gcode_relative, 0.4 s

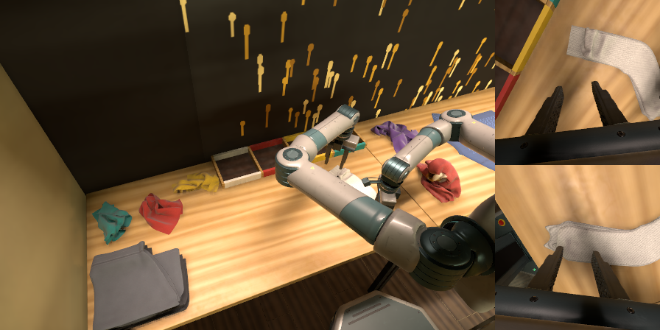R 398 11 59, -3 -4 -100, 83 -55 0, 52. L 639 74 140, 3 -4 -100, -76 -65 0, 52. Base. Camera -63 739 1097, 64 -24 -73, -37 -93 -1

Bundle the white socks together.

T1 G91 G1 X9.1 Y-5.6 Z-1.3 A1.3 B-1.0 C0.6 S52.3
T2 G91 G1 X-25.4 Y64.4 Z27.9 A1.0 B0.9 C13.8 S52.2
